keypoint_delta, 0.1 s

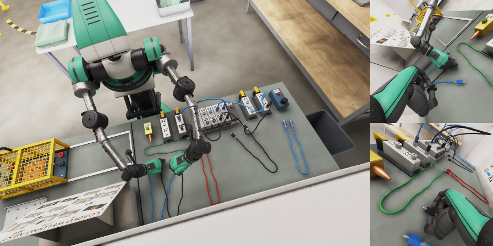R -253 994 244, -5 99 15, 93 0 37, 11, tips 17 28 107, 18 66 108, 7 43 74, -10 40 66, -22 39 60. L -98 841 191, 3 99 -13, 98 0 21, 3, tips 18 -34 106, 18 -58 108, 7 -45 63, -10 -43 56, -22 -42 51. Base. Camera 992, -8 89 45, 100 9 0

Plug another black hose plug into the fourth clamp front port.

R500500500505500503493501498t500505500i500496500m500500500r500500500l500500500 L500500500496500499505500501t500494497i501507495m500500501r500500500l500500500 B500500500
